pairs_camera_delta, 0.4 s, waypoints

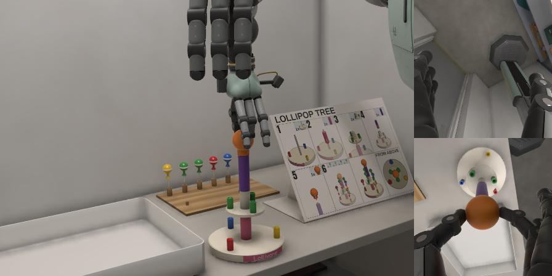R 82 -8 1259, 4 98 21, 31 19 -93, 41, tips 0 -31 144, 23 78 145, 0 28 146, -23 79 145. L 24 -91 620, 5 97 23, 15 -24 96, 126, tips 0 76 145, 23 -74 147, 0 -74 147, -23 -74 147. Base. Camera 562, -4 -97 -23

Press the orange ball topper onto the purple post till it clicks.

R: position x=+1 y=+5 z=+1 grip=-15 thumb thumb_x=+0 thumb_y=+21 thumb_z=-6 index index_x=+0 index_y=+0 index_z=+0 middle middle_x=+0 middle_y=-31 middle_z=-12 ring ring_x=+0 ring_y=+1 ring_z=+0 | L: position x=+0 y=+0 z=+0 rotation rx=+0.0 ry=+0.0 rz=+0.1 | base forward=+0 left=+0 turn_left=+0.0
